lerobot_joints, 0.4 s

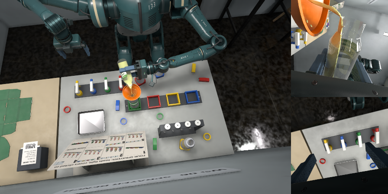R joints 13 112 11 127 -58 96 -142, 287 -346 286, 0 0 -100, 0 100 0, 110. L joints 77 32 -88 110 -7 7 -7, 411 -124 261, 7 -100 -1, -4 -1 100, 49. Torso joints 338. Base. Camera 826 -50 1021, -34 3 -94, 13 99 -1
{"right_j1.pos": 13.2, "right_j2.pos": 111.9, "right_j3.pos": 11.0, "right_j4.pos": 126.6, "right_j5.pos": -57.9, "right_j6.pos": 95.8, "right_j7.pos": -142.2, "right_grip.pos": 100, "left_j1.pos": 77.2, "left_j2.pos": 31.6, "left_j3.pos": -88.5, "left_j4.pos": 110.3, "left_j5.pos": -7.3, "left_j6.pos": 7.1, "left_j7.pos": -6.9, "left_grip.pos": 44, "t1.pos": 337.7, "forward.pos": 0.0, "left.pos": 0.0, "turn_left.pos": 0.0}

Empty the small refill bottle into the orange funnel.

{"right_j1.pos": 13.3, "right_j2.pos": 111.9, "right_j3.pos": 11.0, "right_j4.pos": 126.6, "right_j5.pos": -57.9, "right_j6.pos": 95.8, "right_j7.pos": -142.2, "right_grip.pos": 100, "left_j1.pos": 76.6, "left_j2.pos": 31.5, "left_j3.pos": -87.9, "left_j4.pos": 110.1, "left_j5.pos": -6.9, "left_j6.pos": 7.4, "left_j7.pos": -6.7, "left_grip.pos": 37, "t1.pos": 337.8, "forward.pos": -0.2, "left.pos": 0.0, "turn_left.pos": 0.0}
